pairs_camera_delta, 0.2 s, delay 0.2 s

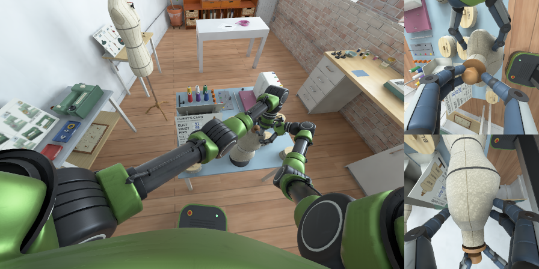R 363 5 869, -81 38 44, 11 84 -53, 72, tips 0 -47 145, 12 45 147, -12 39 147. L 312 -40 783, 2 26 97, -6 96 -26, 29, tips 0 26 145, 12 -19 146, -12 -20 146. Base. Camera 1096, 0 -53 -85

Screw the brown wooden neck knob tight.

R: position x=+0 y=+0 z=+0 rotation rx=+0.0 ry=-0.1 rz=-0.1 grip=-15 thumb thumb_x=+0 thumb_y=+10 thumb_z=-1 index index_x=+0 index_y=-9 index_z=+0 middle middle_x=+0 middle_y=-7 middle_z=-1 | L: position x=-3 y=-2 z=+2 rotation rx=-0.2 ry=+33.6 rz=+54.4 grip=-15 thumb thumb_x=+0 thumb_y=-11 thumb_z=-3 index index_x=+0 index_y=+6 index_z=-2 middle middle_x=+0 middle_y=+7 middle_z=-2 | base forward=+0 left=+0 turn_left=+0.0
